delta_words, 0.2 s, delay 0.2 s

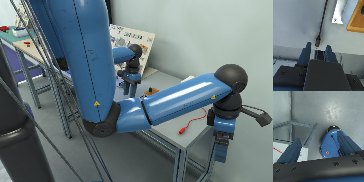R 244 458 431, 11 99 2, -42 6 -91, 94. L -53 561 881, -15 98 -14, 67 0 -75, 38. Base. Camera 619, -1 52 85, 100 3 0

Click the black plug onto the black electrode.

L left 6 down 31 near 4 B500500500
